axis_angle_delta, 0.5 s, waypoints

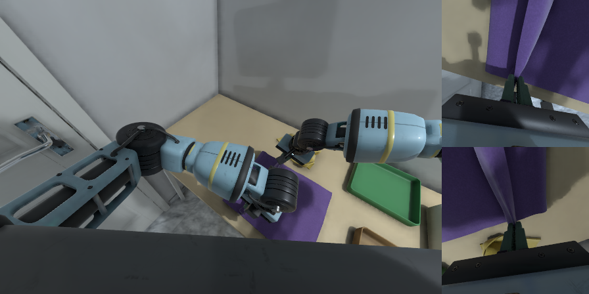R 526 -236 59, 28 2 -96, 58 79 19, 4. L 323 -82 59, 11 15 -98, -58 -79 -19, 7. Base. Head 3 52. Camera 172 4 563, 62 3 -78, 5 -100 0

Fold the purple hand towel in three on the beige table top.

right position: -0.5 -0.5 -2.3; rotation: 0.79 -0.62 0.06 1.4; gripper: 0.0
left position: -0.4 -0.5 -2.2; rotation: 0.77 -0.64 0.10 1.1; gripper: 0.4
base: 0.0 0.0 0.0
